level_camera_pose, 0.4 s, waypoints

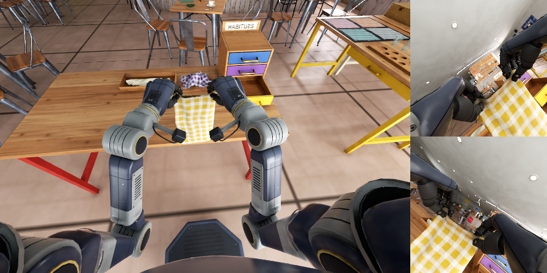R 26 328 406, -31 67 67, -28 -74 61, 0, tips 17 45 124, 22 59 125, 5 53 127, -12 47 121, -27 51 110. L -93 327 397, 19 67 71, -18 74 -65, 0, tips 17 -45 122, 25 -56 126, 4 -52 124, -12 -48 121, -28 -49 110. Base. Head -6 54. Camera 663, 0 81 58, 100 0 0
R506582351469567567472426561000t500500500i500500500m500500500r500500500l500500500 L477582349519567571482574435000t500500500i500500500m500500500r500500500l500500500 B500500500 E500500

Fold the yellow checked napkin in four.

R506592350469568567471426561001t502526487i498486494m500489494 L477591348519568571482573435000t501481491i495517493m500506497r500499500 B500499501 E503500
